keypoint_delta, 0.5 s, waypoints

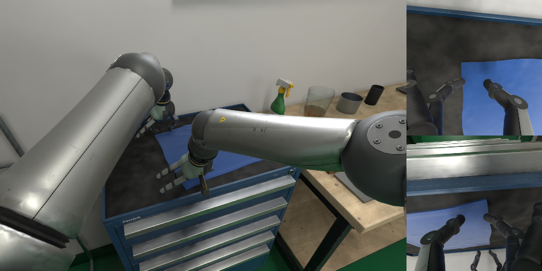R -37 537 484, -18 91 37, -93 -3 -37, 34, tips 0 -27 145, 23 102 129, 0 25 146, -23 102 129. L -159 521 719, -10 98 19, 93 3 36, 34, tips 0 27 145, 23 -103 129, 0 -25 146, -23 -103 129. Camera 1531, 0 61 79, 100 0 0

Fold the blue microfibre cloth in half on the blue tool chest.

R498507503505500502496500498t500500500i500500500m500500500r500500500 L500504500504500502496500499t500500500i500501500m500500500r500501500
